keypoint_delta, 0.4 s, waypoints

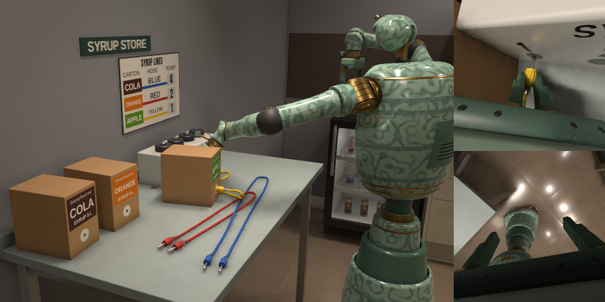R 579 258 2036, 0 100 0, 81 0 59, 110. L -128 549 1588, -62 75 -23, 35 52 78, 16. Base. Camera 1460, 0 28 96, 100 -1 0

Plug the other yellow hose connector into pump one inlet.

R499500500 L489501505496492487507509512 B500500500
